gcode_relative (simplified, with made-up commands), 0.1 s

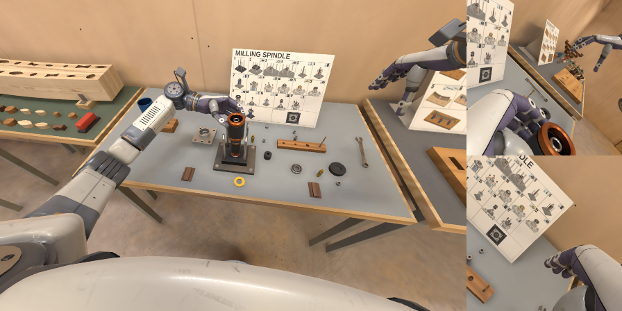R 570 -347 293, 0 0 -100, 99 17 0, 96, tips 15 -12 123, 21 106 124, 4 106 125, -13 107 122, -28 104 102. L 539 59 196, -70 -68 -21, -70 72 0, 49, tips 14 -14 124, 20 -77 126, 3 -78 125, -13 -75 121, -28 -73 109. Camera 125 10 549, 61 8 -79, 13 -99 0

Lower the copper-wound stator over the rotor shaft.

T2 G91 G1 X0.0 Y0.0 Z-4.9 A0.0 B0.0 C0.0 S33.7
